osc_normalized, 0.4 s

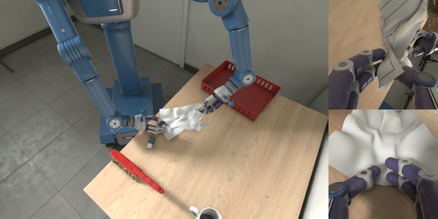R 498 196 19, 0 93 -36, 98 7 17, 6, tips 0 -12 145, 12 11 147, -12 11 147. L 483 398 81, 20 -73 -66, 3 -67 75, 0, tips 0 6 146, 12 -5 147, -12 -2 148. Camera 997 153 799, -60 6 -80, 13 99 -2

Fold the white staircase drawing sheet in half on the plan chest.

[0.000, 0.000, 0.000, 0.000, 0.000, 0.000, 0.87, 0.000, 0.000, 0.000, 0.000, 0.000, 0.000, 0.000, -0.007, -0.004, -0.019, 0.045, -0.037, -0.023, 0.057, 0.093, 1.00, 0.000, 0.000, 0.000, 0.000, 0.000, 0.000, 0.000, 0.000, 0.000]
